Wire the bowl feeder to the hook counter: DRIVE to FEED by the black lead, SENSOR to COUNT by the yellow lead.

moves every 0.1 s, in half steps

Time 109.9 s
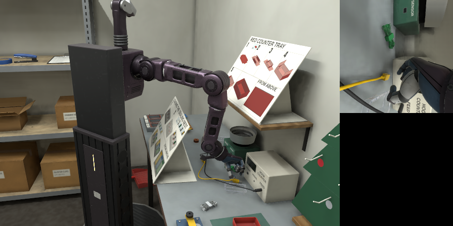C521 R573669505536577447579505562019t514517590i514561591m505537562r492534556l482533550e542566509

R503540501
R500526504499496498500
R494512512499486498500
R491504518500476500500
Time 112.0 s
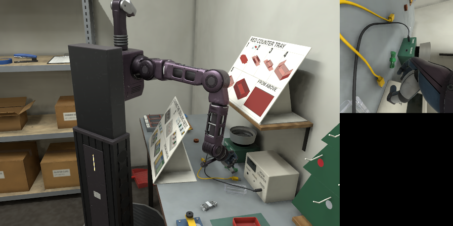C521 R569664513563576486516505599019t514517590i514561591m505537562r492534556l482533550e542562509

R504516494506498508500t501505499i501495499m500500499r500500499l500500499
R506530490510498511500t500502500i500499500m499500500r499500500l500500499
R507538488510498511500t501508498i501493498m500500499r500500499
R506538490509500509500t500499500i500500501m500500501r500500501l500500501
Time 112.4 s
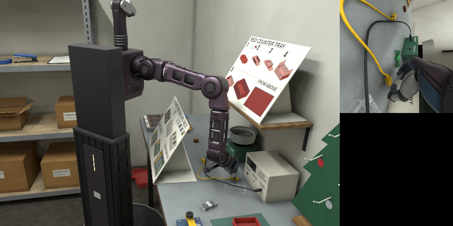C521 R570670511558581492514500599014t514521590i514558591m505537562r491534555l482533549e541568508

R503532496t500499501i500501501
R500522500503500501500
R498512501
R498504501
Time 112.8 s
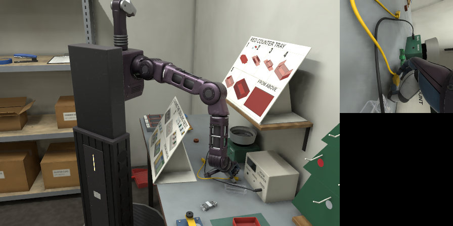C521 R571675511556582494514498599015t514520591i514559592m505537563r492534556l482533550e540574508

hold
hold
Rt501505500i501495500
hold
Ri500495500
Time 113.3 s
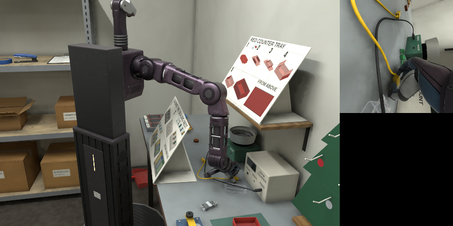C521 R571675511557582494514498599009t515524591i515555592m505537563r492534556l482533550e540574508

Ri500495500
Rt500501500i500495500
Rt500502500i501495500
Rt500503500
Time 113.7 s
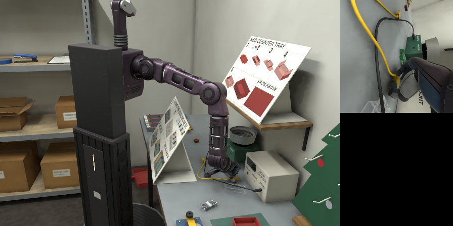C521 R571675511557582494514498599006t515525591i515551592m505537563r492534556l482533550e540574508

Rt500500499i501498499m500500499r500500499l500500499
Rt500503497i501496497m500500498r500500498l500500498
Rt500506496i501493495m500500497r500500497l501500498
Ri501494496m500500497l501500498
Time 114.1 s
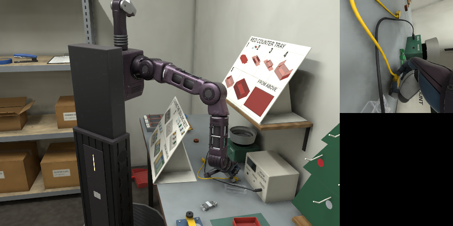C521 R571675511557582494514498599005t515526590i516550591m505537560r492534554l482533549e540574508

Rt501507498i501493497m500500497r500500498l501501498
Rm500500497r500500498
Rt501506498r500500498l500500498
Rm500500497r500500498l500500498
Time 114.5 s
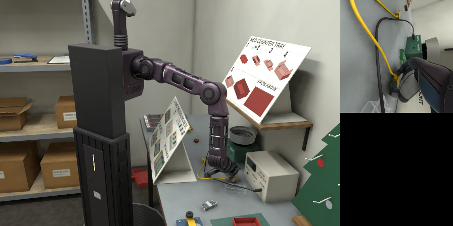C521 R571675511557582494514498599004t515526590i516550592m505537557r492534551l482533546e540574508

Rt501510496i501489494r500500498
R499498503t501513494i502487492m500500498r500500498l500500498
R499496503t502513494m500500498r500500498
R501496502t502515493i503485491r500501498l500501498
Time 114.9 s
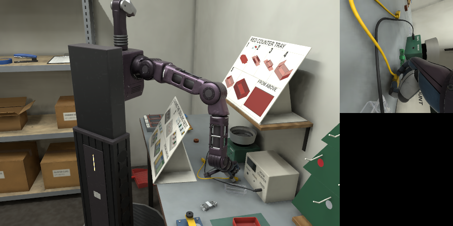C521 R571675511557582494514498599004t515526590i516549592m505537554r492534549l482533544e540574508

R501496502m500501498
hold
hold
Rr500501499
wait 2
R498492501
R496486502
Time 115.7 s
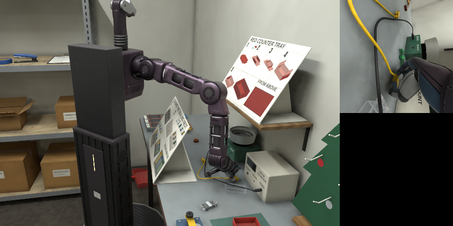C521 R571674511557582494514498599005t515526590i516549592m505538553r492535547l482535543e540573508

R495474504499496498500
R495466507498490496500
R495458509498480492500
R496454511498472487500
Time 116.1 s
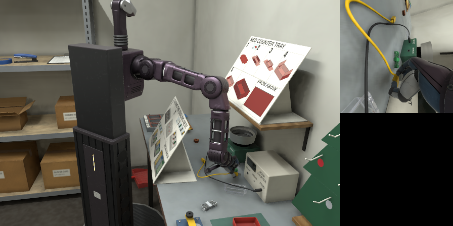C521 R570668512559581497507499600005t515526590i516549592m505538553r492535547l482535543e541568508

R498458510499466485500
R501464511499466485500
R501476511499472489500
R500484509499482494500
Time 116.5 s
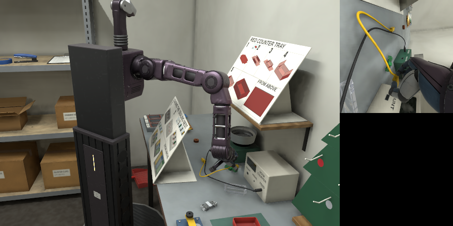C521 R570661514566574511484500599005t515526590i516549592m505538553r492535547l482535543e541564508

R498490505500492496500
hold
hold
R499500503
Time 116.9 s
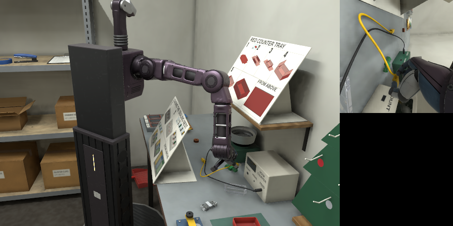C521 R570659514567573513481500598005t515526590i516549592m505538553r492535547l482535543e541563508

hold
hold
R502508495
R505516487501500497500
R511528477503502496500
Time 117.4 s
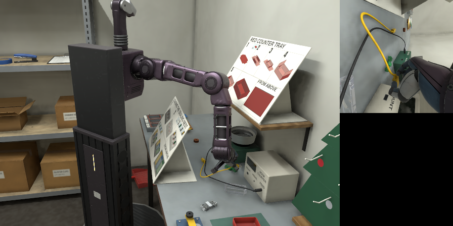C521 R571661513567573513481500598005t515526590i516549592m505538553r492535547l482535543e541566508

R516534473505504496500
R517530481503502496500
R515518490
R513506498t502514494i502485490r499501499l500501500
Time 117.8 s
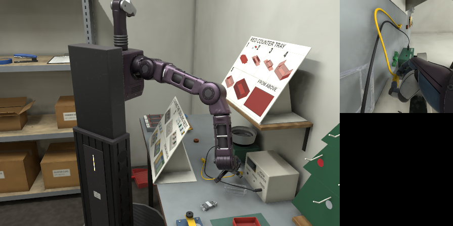C521 R574667508569571514482498598005t515526590i516549592m505538553r492535547l482535543e539575507

R510502502499502498500
hold
hold
hold
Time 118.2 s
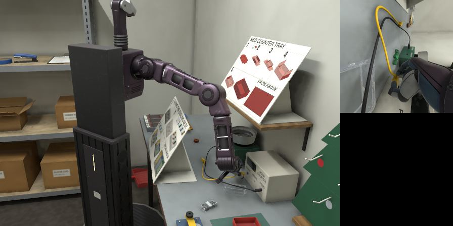C521 R576667508570571514483498598005t515526591i516549592m505538553r491536547l482536543e539576507

R501498502t503516492i503483488
R504496503t503518491i503482487
R506496504
R508498503t502518490
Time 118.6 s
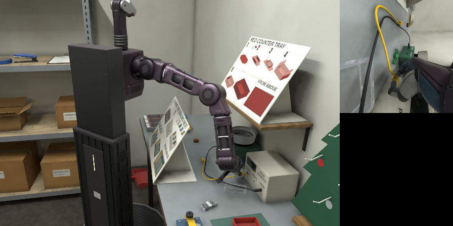C521 R576667508570571514483498598005t516526591i515549592m505538553r491536547l482536543e539576507

R510498502
R508498503
R511496504
hold
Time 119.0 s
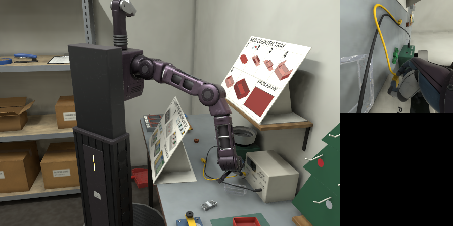C521 R578667508569571514482498598005t517526591i515549592m505538553r491536547l482536543e539576507

R511498504
hold
hold
hold
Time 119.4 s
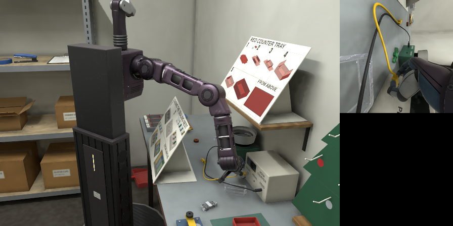C521 R578667508569571514483498598005t518526590i515549592m505538553r491536547l482536543e539576507

hold
Rt500521488i505479484
R511498504t500522487i505479483
R513496505
R515496504
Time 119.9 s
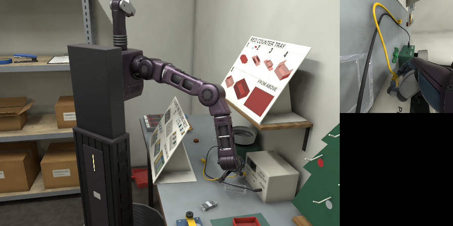C521 R578667509569571514483498598005t519526590i515549592m505538553r491536547l482536543e539576507

R518498505t499522487
R518498505
R516498506
R515498504
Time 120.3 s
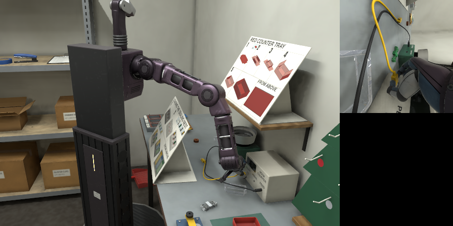C521 R579667509569571514483498598005t519526591i515549591m505538553r491536547l482536543e539576508

hold
hold
R511498504
hold
hold
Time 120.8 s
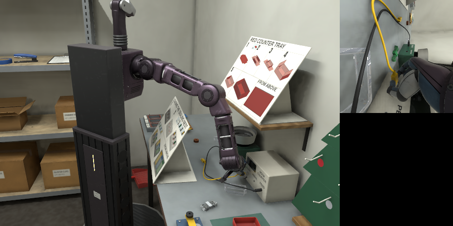C521 R580667509569571514483498598005t519526591i515549591m505538553r491536547l482536543e539576508

hold
Rt497523486
hold
hold
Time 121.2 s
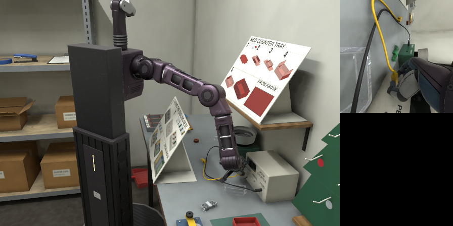C521 R580667509569571514483498598005t518526591i515549591m505538553r491536547l482536543e539576508

hold
hold
hold
hold
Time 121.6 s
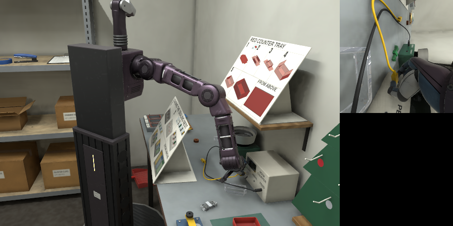C521 R580667509569571514483498598004t518526591i515548591m505538553r491536547l482536543e539577508

hold
hold
hold
hold
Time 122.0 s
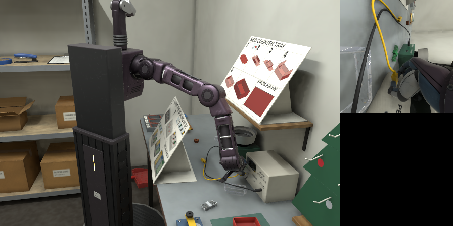C521 R580667509569571514483498598004t517526591i515548591m505538553r491536547l482536543e539577508

hold
hold
hold
hold
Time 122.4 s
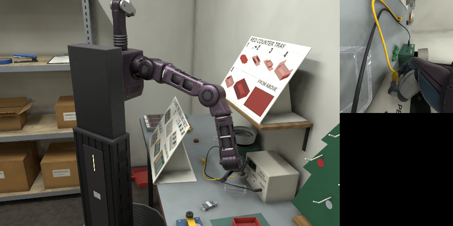C521 R580667509569571514483498598004t517527591i516548590m505538553r491536547l482536543e539577508

Rt499522485i505480486
hold
hold
R502498504t498521487i504481487
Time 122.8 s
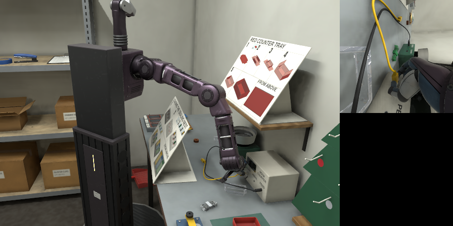C521 R580667509569571514483498598004t517527591i516548590m505538553r491536547l482536543e539577508

R497498504t498520488i504482488
R494498505497498495500t498519489i504483489
R492500506496496491500t499518489
R494500505494494487500t501517490
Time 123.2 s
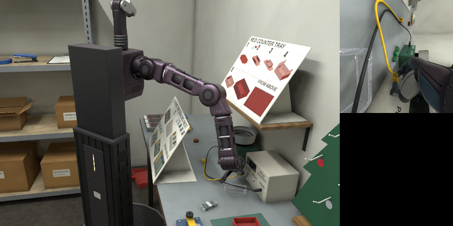C521 R579667509572568513481501598004t512527591i515548591m505538553r491536547l482536543e539576508

R495502504493494486500i504483489
R497502504495496489500
Ri504484489
hold
hold
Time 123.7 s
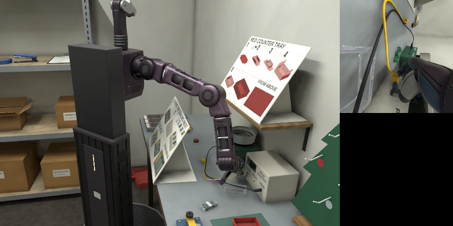C521 R579667509576564513479505598004t512527591i515548592m505538553r491536547l482536543e539577508

hold
hold
R498498501
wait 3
R492498502t503517490
R487500502500502500500
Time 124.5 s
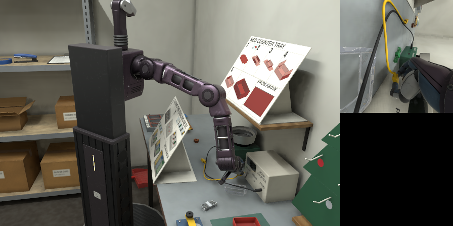C521 R579667509576564513479505598004t512526591i515548592m505538553r491536547l482536543e539576507

R479502503502510504500
R473506508502518508500t503517490i503484490
R472508516503528512500
R473512522507536514500
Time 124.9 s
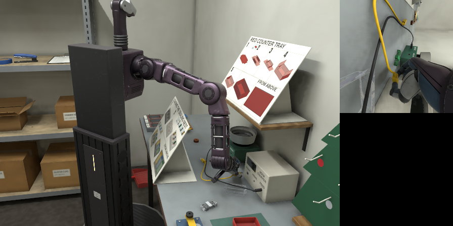C521 R574669510574567505491502600004t513526591i516548592m505538553r491536547l482536543e539574507

R476514520507534514500
R481516516505528511500
R489520510503516507500
R495524507502508504500
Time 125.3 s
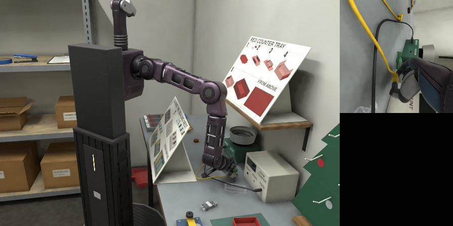C521 R570672513568573494510498599004t513526591i516548592m505538553r491536547l482536543e540574508

R497520504
R499512503
Rt504517490
R499502503
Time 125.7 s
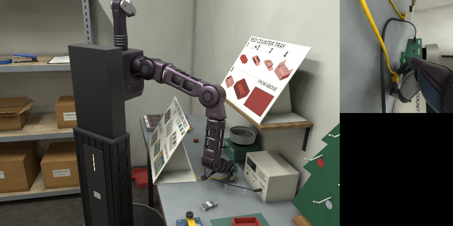C521 R570676513568573493512498599004t513526591i516548592m505538553r491536547l482536543e539577508

hold
R498500501
hold
Rt502514493i501488493
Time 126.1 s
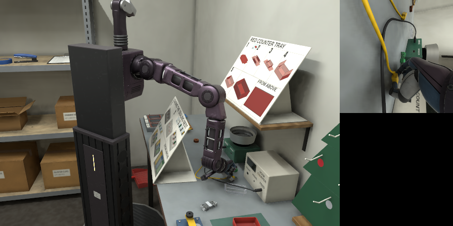C521 R570676513568573494512498599004t514526591i516548592m505538553r491536547l482536543e539577508

Rt500505498i500495498
Rt500499500i500501500
Rt500497500i498503500
Rt500495500i499505500
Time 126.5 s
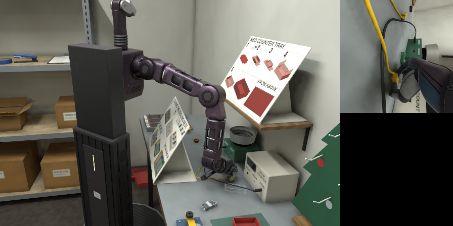C521 R570676513568573494512498599006t514525591i517549592m505538553r491536547l482536543e539577508

Rt499490500i498512499m500499504r500499504l500498502
Rt499493500i498513499m500500505r500499503l500499502
Rt500498499i498508499m500500505r500498506l500499503
Rt500502499i499501500m500500505r500500503
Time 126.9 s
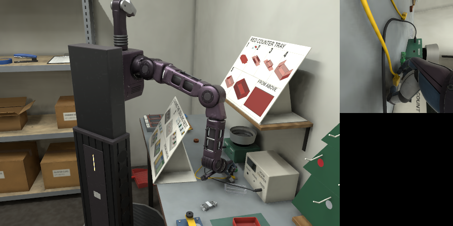C521 R570676513568573493512498599021t513516591i514562591m505537557r491535550l481534545e539577508

Rm500499504r500500503l501498503
R499496503m500499504r500500502l501498503
R496486502i500499500l501499503
R494474501r500500502
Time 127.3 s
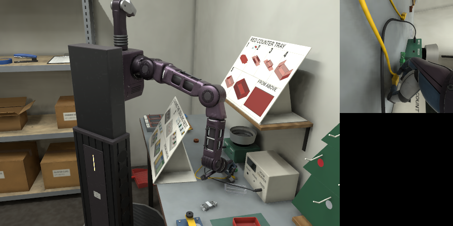C521 R569675513568573493512498599017t514519590i514560591m505536562r491534554l482532549e539576508

R493462499
R491454500r500500501l500500501
R492458502r500499501
R495468503
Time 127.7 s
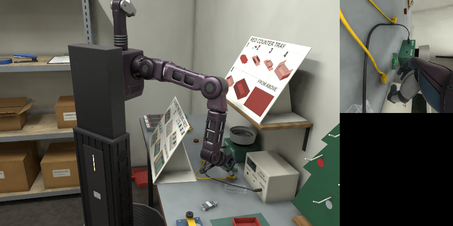C521 R568667513568573493512498599017t513519590i514560591m505536562r491534555l482532550e541568508

R498482501
R498492501
hold
hold
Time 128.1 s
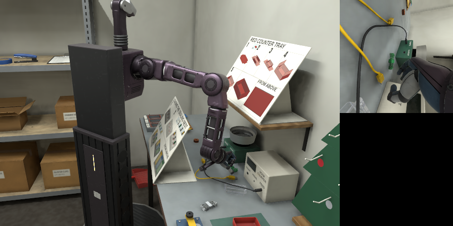C521 R568664513568573493512498599017t513519590i514560591m505536562r491534556l482532550e541566508

hold
R500506500500498504500t500502500i500498500r500500499
R499514498500496509500t501506499i501495499m500500498r500500498l500501498
R499526498501492515500t500503500i500497500m500500499r500500499l500501500
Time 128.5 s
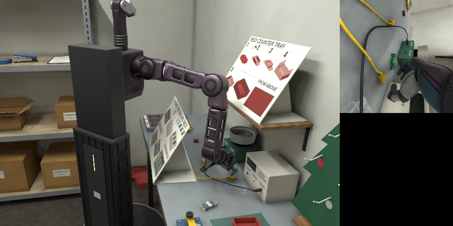C521 R568666513566575494510498599014t514521590i514558591m505536562r491534555l482533550e541567508

R497536499501490520500t500499501i500501501m500500501r500500501
R497538499501492517500t500497501m500500501r500500501
R497532499501496511500i500502500
R498522501501498506500l501499500
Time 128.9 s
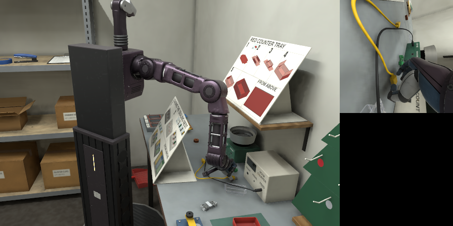C521 R567673512557582499505498600015t514520591i514559592m505536562r491534555l482533550e540572508

R498514501
hold
hold
hold
Rt500505500i500495500
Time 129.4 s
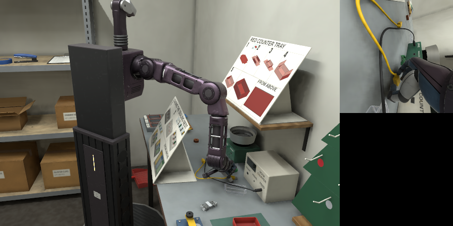C521 R567675512556583499505498600015t514520591i514559591m505536562r491534555l482532550e540574508

hold
hold
Rt501502500i501495501
hold
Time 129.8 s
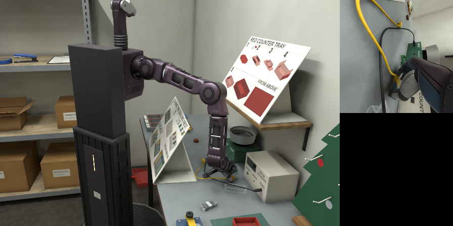C521 R567675512556583499505498600007t514525591i515553592m505536562r491534555l482532550e540574508

Rt500497500i501495500
Ri500494500
Rt500500499i500498498
Rt500505498i500497497m500500499r500500499l500501499
